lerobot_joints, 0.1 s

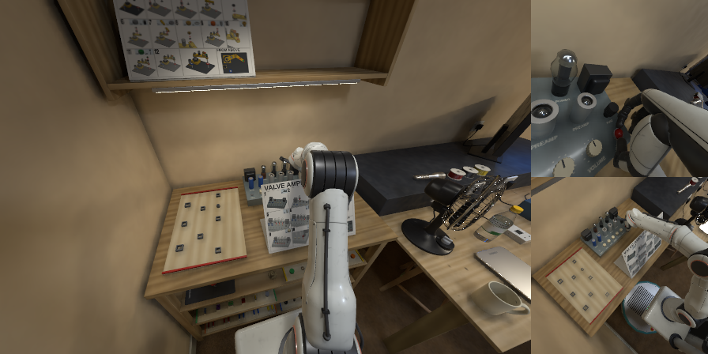R joints 19 34 88 -53 41 60, 716 -300 877, 0 0 -100, 51 -86 0, 5, tips 15 47 154, 32 85 156, 9 63 99, -14 58 88, -30 58 80. Torso joints 465. Base. Camera 25 132 1545, 77 -21 -61, -27 -96 0
{"j1.pos": 19.1, "j2.pos": 34.5, "j3.pos": 87.7, "j4.pos": -52.7, "j5.pos": 41.0, "j6.pos": 59.8, "grip.pos": 4, "thumb_x.pos": 15.5, "thumb_y.pos": 47.5, "thumb_z.pos": 154.5, "index_x.pos": 31.8, "index_y.pos": 85.1, "index_z.pos": 156.4, "middle_x.pos": 9.3, "middle_y.pos": 62.9, "middle_z.pos": 99.4, "ring_x.pos": -14.2, "ring_y.pos": 58.3, "ring_z.pos": 88.5, "little_x.pos": -30.3, "little_y.pos": 58.1, "little_z.pos": 79.6, "t1.pos": 464.6, "forward.pos": 0.0, "left.pos": 0.0, "turn_left.pos": 0.0}

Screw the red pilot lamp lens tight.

{"j1.pos": 18.9, "j2.pos": 34.5, "j3.pos": 87.7, "j4.pos": -52.7, "j5.pos": 41.1, "j6.pos": 59.9, "grip.pos": 7, "thumb_x.pos": 15.9, "thumb_y.pos": 43.5, "thumb_z.pos": 154.0, "index_x.pos": 33.8, "index_y.pos": 88.6, "index_z.pos": 155.9, "middle_x.pos": 9.3, "middle_y.pos": 62.9, "middle_z.pos": 99.1, "ring_x.pos": -14.3, "ring_y.pos": 58.3, "ring_z.pos": 88.3, "little_x.pos": -30.4, "little_y.pos": 58.2, "little_z.pos": 79.2, "t1.pos": 464.6, "forward.pos": 0.0, "left.pos": -0.1, "turn_left.pos": 0.0}
